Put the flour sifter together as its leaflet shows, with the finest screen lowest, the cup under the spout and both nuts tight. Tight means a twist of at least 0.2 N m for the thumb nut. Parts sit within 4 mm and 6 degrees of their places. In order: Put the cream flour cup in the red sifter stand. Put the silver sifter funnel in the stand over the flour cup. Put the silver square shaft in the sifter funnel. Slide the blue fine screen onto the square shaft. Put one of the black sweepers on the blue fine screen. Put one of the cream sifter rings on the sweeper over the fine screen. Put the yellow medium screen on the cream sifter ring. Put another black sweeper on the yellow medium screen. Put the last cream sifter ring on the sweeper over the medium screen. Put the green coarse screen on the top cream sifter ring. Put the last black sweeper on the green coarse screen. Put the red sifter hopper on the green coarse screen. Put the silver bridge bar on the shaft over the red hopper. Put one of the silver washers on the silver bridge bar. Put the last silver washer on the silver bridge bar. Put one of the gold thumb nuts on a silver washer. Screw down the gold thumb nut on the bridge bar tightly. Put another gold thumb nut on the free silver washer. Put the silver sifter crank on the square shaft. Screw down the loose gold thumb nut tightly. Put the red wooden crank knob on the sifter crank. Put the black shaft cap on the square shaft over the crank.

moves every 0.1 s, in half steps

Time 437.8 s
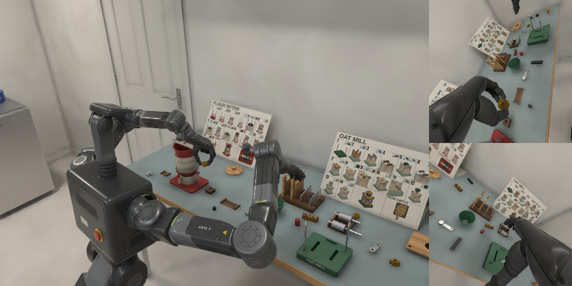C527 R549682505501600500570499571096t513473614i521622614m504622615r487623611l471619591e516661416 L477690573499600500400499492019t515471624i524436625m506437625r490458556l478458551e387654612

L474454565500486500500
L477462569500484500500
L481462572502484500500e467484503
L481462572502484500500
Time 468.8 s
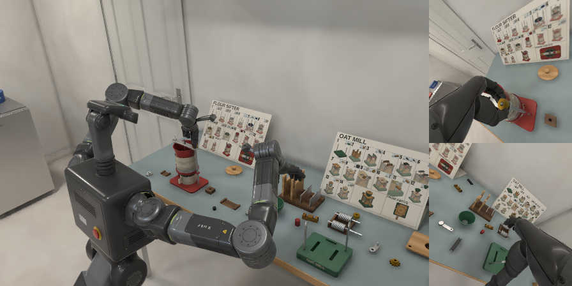C527 R549683505501600500570499571096t513473614i521622614m504622615r487623611l471619591e515660415 L466690611497600501497500400019t516471624i524436625m506437626r490459558l479460553e390621596

L496498501500578498500
L496498501500578498500t498489497i499504499m501505498r499499499l500499499
L496498501500576500500e432526532
L498498502498578500500
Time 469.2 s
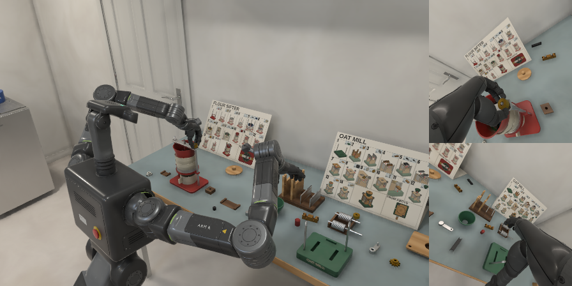C527 R549683505501600500570499571096t513473614i521622614m504622615r487623611l471619591e515660415 L465690611498600502444501417019t516471624i524436625m506437626r490458557l478459551e375625603

L498498502498578500500
L496498501498578498500e447540526
L496498501500578498500
L498498502500578500500
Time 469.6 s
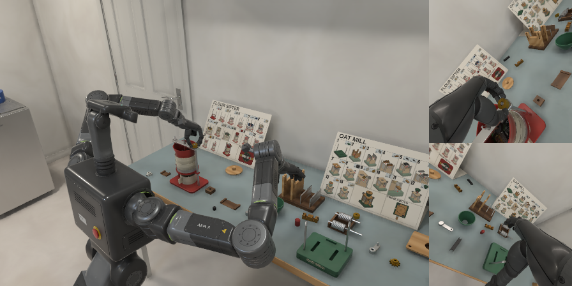C527 R549683505501600500570499571096t513473614i521622614m504622615r487623611l471619591e515660415 L465690611499600503408500461019t515471624i524436625m507437626r490458556l478459551e365633608

L498500502498578500500
L498500502498578500500
L498500502498578500500
L498500502500578500500e524542512
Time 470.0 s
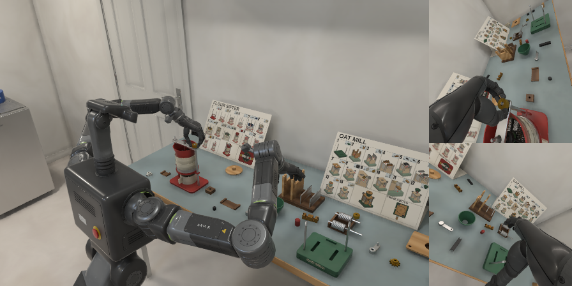C527 R549683505501600500570499571096t513473614i521622614m504622615r487623611l471619591e515660415 L465690612500600502401500515019t515471624i524436625m507437626r490458556l478459551e364644613

L498498502500576498500
L498498502500568498500
L498498500500556500500
L498500500500540500500
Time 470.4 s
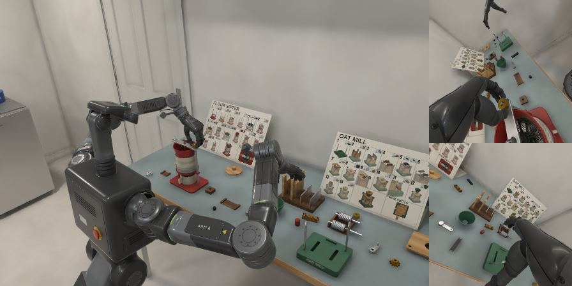C527 R549683505501600501570499571096t513473614i521622614m504622615r487623611l471619591e515660415 L466690612503600502420501560019t515471624i524436625m507437626r490458556l478459551e371650614

L498500500500528500500e527502498
L498498500500514502500
Lt499490498r500499499l500499500
Lt499493498i499503499m500505498
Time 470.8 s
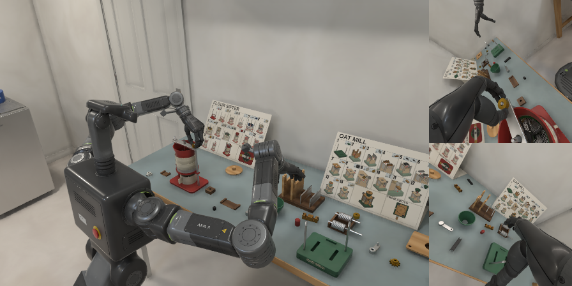C527 R549683505501600500570499571096t513473614i521622614m504622615r487623611l471619591e515660415 L466690612502600501428501569019t515471624i524436625m507437626r490458556l478459551e375651614

hold
Lt499493498m500504498
Lt500497500i500501500m500502500
Lt500500501i501500500m500499500
Lt500501500i500499500m500499500
Lt500501500i500498500m500498500
Lt500502499i500497500m500498500
Lt500504500i500496500m500496500
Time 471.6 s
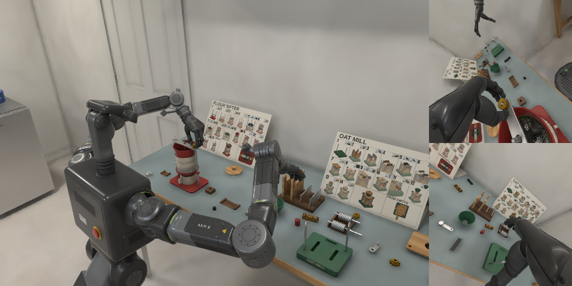C527 R549683505501600500570499571096t513473614i521622614m504622615r487623611l471619591e515660415 L466690612502600501428501569024t515473625i524434625m507435626r490457556l478458551e375651614

Lt500504500i500496500m500494500r500502504l500501501
Lr500501504l501503503
Lr500502507l501502506
Ll500500504
